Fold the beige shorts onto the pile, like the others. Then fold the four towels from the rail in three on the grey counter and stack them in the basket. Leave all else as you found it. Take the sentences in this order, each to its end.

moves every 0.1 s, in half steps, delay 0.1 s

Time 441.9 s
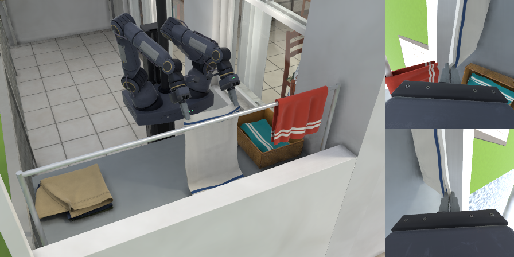C538 R496749585528577443534437431003e424678667 L548749611529577443466564569003e475695698

R484534539505500503500 L482534539507500504500e487500517
R484534539505500503500 L482532539507500504500e488500515
R482532539507500504500 L482532537507500504500e488500515
R482532537507500504500 L484534537507500504500e488500513
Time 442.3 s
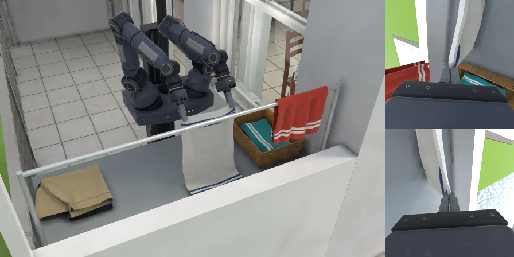C538 R493757593526580447536440428003e421678669 L544757619526580446464560572003e472695702

R482534539507500504500 L484536539508500502500
R484534539507500504500 L484534539508500502500
R484534539507500504500 L482534539507500504500
R482532537507500504500 L484534537507500504500
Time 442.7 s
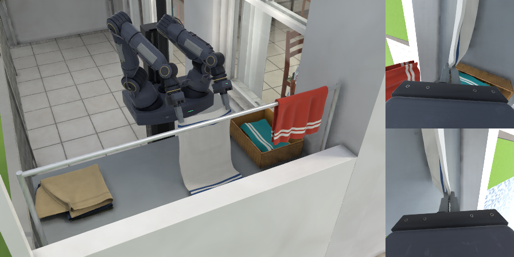C538 R489765601524584451537445425003e419678670 L541765626525583451463555575003e470695706

R482534537509500504500 L485534535509500504500
R485536535509500504500 L483534535509500504500e490506506
R485536535509500504500 L483536535509500504500e488506505
R484536537509500504500 L484536537509500504500e490504506
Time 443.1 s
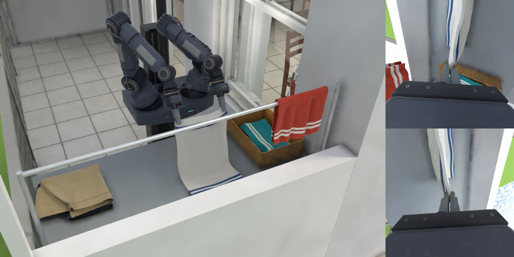C538 R485773608522587456539451422003e418678670 L537773634522587456461549578003e468696708

R485534535509500504500 L485534535509500504500e495502505
R485534535509500504500 L485534535509500504500e495502505
R485534535509500504500 L485534533509500504500e495502503
R483532535509500504500 L485534533509500504500e496502501
